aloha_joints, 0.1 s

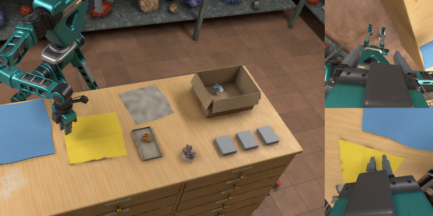R joints 101 81 -93 84 -90 96 -68, 411 -532 61, 2 -1 -100, -94 34 -2, 21. L joints 145 11 -93 88 -36 98 -99, 282 -21 317, 0 0 -100, 0 -100 0, 94. Torso joints 131. Camera 1009 -1305 1319, -18 64 -74, 90 42 14
[2.528, 0.186, -1.616, 1.543, -0.628, 1.717, -1.732, 1.00, 1.759, 1.417, -1.629, 1.461, -1.568, 1.683, -1.185, 0.23, 0.131]

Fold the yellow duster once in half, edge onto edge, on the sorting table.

[2.528, 0.186, -1.616, 1.544, -0.628, 1.716, -1.732, 1.00, 1.763, 1.498, -1.609, 1.642, -1.546, 1.720, -1.235, 0.27, 0.131]
